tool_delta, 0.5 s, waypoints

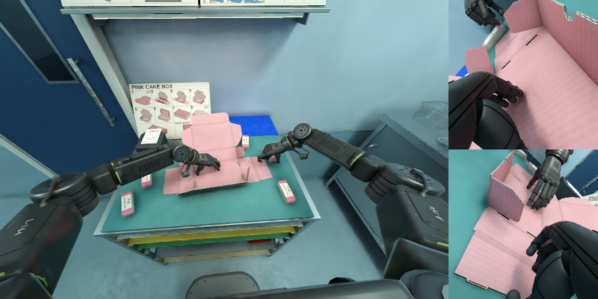R 197 541 434, -10 100 -1, -99 -10 5, 31, tips 13 10 92, 13 69 93, 5 37 63, -8 34 56, -18 33 50. L -74 567 406, -1 100 9, -95 2 -32, 81, tips 13 9 102, 18 -89 104, 3 -90 105, -10 -90 102, -23 -88 86. Base. Head -5 46. Camera 1452, 0 72 69, 100 0 0

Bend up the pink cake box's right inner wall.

R495498540504499494494t500505498i500495498m500500499r500500499l501500499 L503502512496502501490t503498500i500500500m503509502r500500500l500500501 B500500500 E499500
